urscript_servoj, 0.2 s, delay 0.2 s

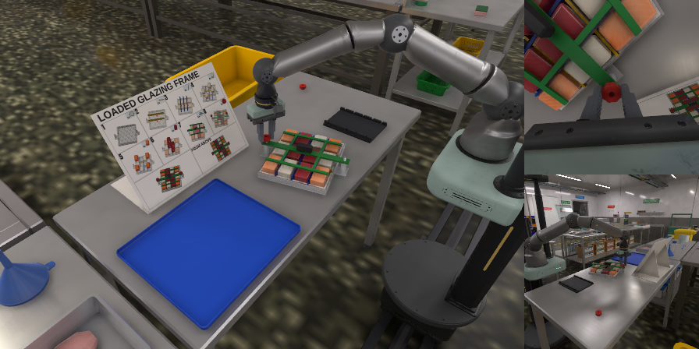R joints -25 58 21 56 -18 68 -114, 606 385 71, 0 0 -100, 38 92 0, 27. Torso joints 521. Base. Camera -4 1151 749, 48 -59 -65, -78 -63 -1
servoj([-0.4323, 1.0113, 0.3583, 0.9827, -0.3206, 1.1936, -1.9981])
rq_move(192)
set_torso([0.521])
set_base([0.000, 0.000, 0.0000])

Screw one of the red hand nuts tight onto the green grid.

servoj([-0.5052, 1.0010, 0.1940, 0.9798, -0.1732, 1.1759, -1.2151])
rq_move(198)
